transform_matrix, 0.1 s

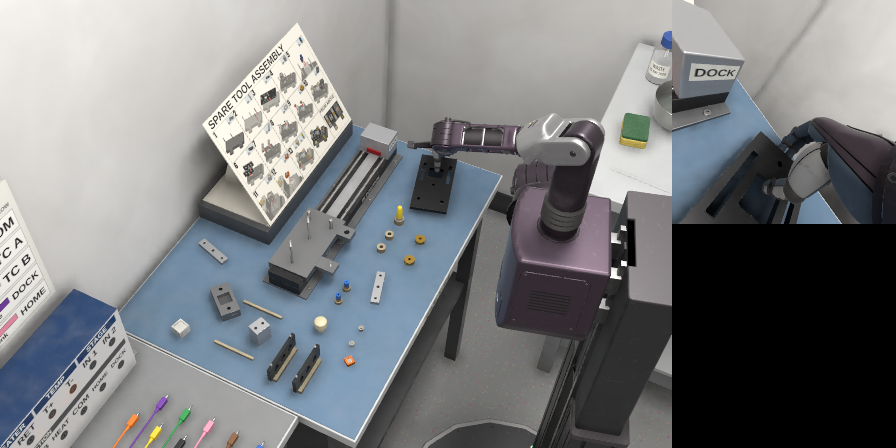R 290 -601 881, 0 1 -100, 3 -100 -1, 36, tips 14 14 105, 19 63 105, 4 62 105, -8 33 49, -18 33 44. Base. Camera 199 943 2391, 15 -64 -75, -98 -21 -2
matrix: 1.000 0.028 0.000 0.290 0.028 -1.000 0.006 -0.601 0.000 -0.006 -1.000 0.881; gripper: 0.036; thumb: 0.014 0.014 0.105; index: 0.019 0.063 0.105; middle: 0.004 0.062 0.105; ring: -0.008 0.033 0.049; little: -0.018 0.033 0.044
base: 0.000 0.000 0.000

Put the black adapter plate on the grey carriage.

matrix: 1.000 0.027 -0.001 0.290 0.027 -1.000 0.013 -0.600 -0.001 -0.013 -1.000 0.885; gripper: 0.021; thumb: 0.018 0.057 0.085; index: 0.018 0.041 0.099; middle: 0.004 0.040 0.096; ring: -0.008 0.033 0.048; little: -0.018 0.034 0.043
